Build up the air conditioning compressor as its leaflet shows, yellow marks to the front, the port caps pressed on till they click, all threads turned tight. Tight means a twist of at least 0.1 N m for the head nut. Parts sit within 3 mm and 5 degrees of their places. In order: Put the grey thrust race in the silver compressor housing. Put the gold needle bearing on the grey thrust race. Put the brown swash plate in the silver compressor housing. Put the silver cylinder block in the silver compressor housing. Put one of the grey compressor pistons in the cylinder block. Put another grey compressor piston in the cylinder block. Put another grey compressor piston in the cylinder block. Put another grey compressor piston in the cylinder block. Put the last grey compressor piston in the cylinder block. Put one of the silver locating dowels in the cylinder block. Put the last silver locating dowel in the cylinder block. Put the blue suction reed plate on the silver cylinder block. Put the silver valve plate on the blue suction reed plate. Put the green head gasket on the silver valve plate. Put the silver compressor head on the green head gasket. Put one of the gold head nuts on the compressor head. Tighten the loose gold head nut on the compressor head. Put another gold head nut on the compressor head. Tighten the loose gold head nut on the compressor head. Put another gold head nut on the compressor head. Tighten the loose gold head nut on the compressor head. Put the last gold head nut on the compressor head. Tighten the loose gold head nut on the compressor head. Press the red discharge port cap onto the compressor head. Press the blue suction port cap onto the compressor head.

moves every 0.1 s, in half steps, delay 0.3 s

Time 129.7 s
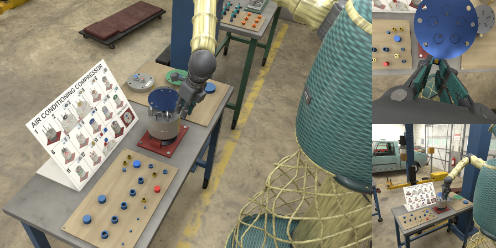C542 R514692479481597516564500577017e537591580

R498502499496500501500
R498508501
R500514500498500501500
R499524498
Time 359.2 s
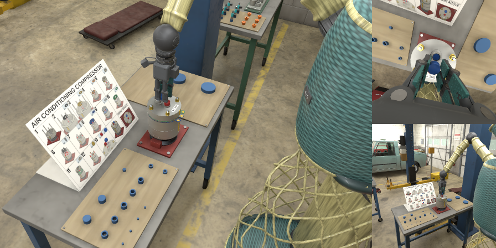C542 R495688495500600500538500593025e543535549

R500518500
R501520498
R499518498
R500516500
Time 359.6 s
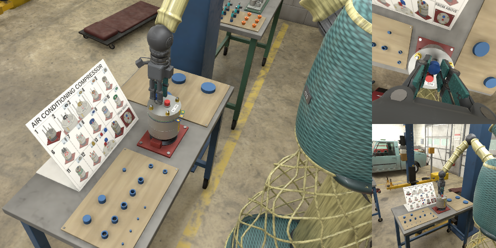C542 R491691497500600499539500592025e541538551

R500512500
R500514500
hold
hold
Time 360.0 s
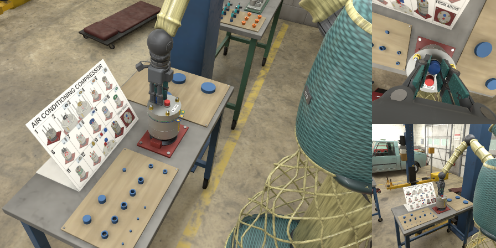C542 R491694496500600500539500592025e539540549

R501508502
R501502502
R500498500
R500496500
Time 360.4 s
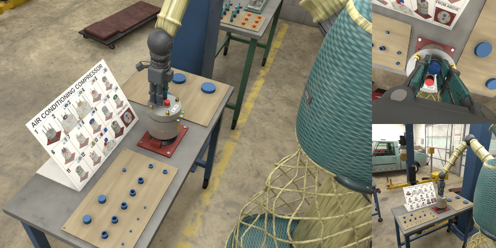C542 R491694496500600500539500592025e539540549

hold
hold
hold
R500500500
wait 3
R500498500500500500510
hold
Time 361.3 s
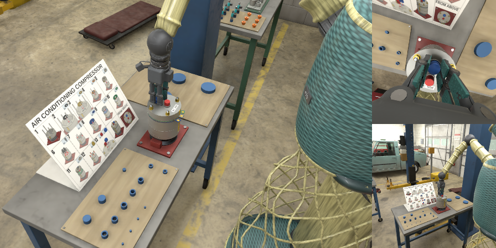C542 R491694496500600500539500592025e539540549

R501496502
hold
hold
hold
R499502498
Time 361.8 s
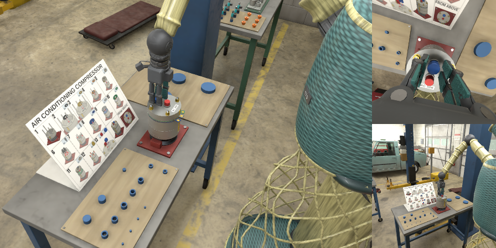C542 R491693497500600500539500592035e540539549

hold
hold
hold
hold
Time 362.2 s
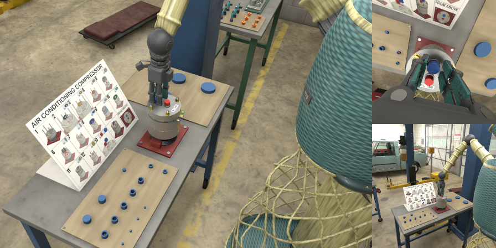C542 R491693497500600500539500592035e539539550

hold
R501498498
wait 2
R502482499500500500525
R504462499500498500500
R520436497500486500500
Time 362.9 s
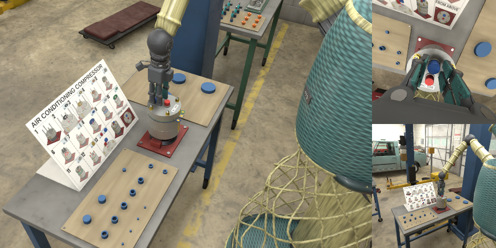C542 R491693497500600500539500592035e539539549

R544418492500472500500
R569418486501460502500
R586428483500454500500
R589446484502454499500
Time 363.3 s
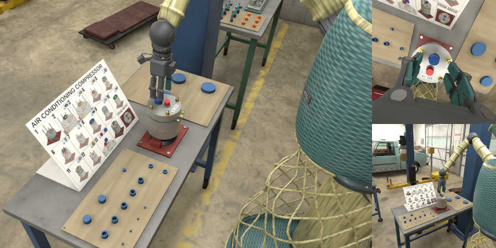C542 R494683496500600500532500595060e545535553

R581460484502460499500
R559476488499472498500
R537488492499482498500
R517496495
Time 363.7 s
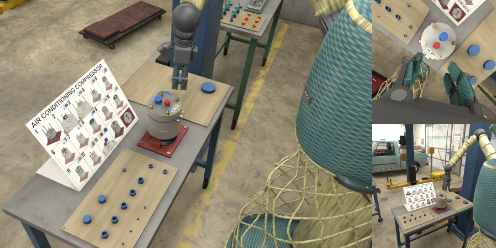C542 R514668493498600500496500600060e562525562

hold
hold
hold
hold
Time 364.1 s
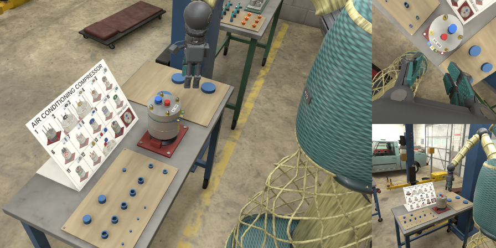C542 R518666492499600500488500599060e565524564

hold
hold
hold
hold
hold
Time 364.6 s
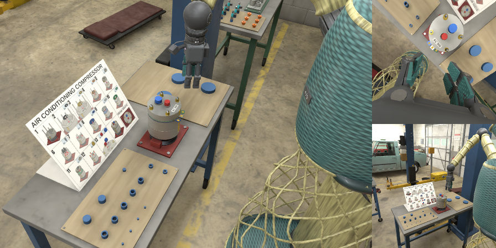C542 R519666492499600500488500599060e565524564

hold
hold
hold
hold
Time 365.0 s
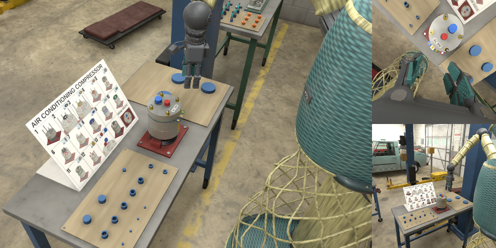C542 R518666492499600500488500599060e565524564

hold
hold
hold
hold
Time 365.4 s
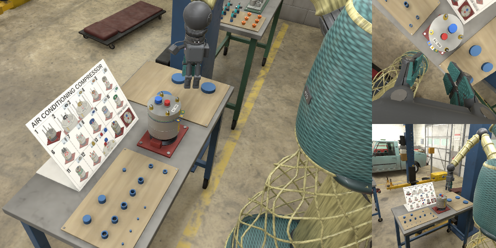C542 R518666492499600500488500599060e565524564

done
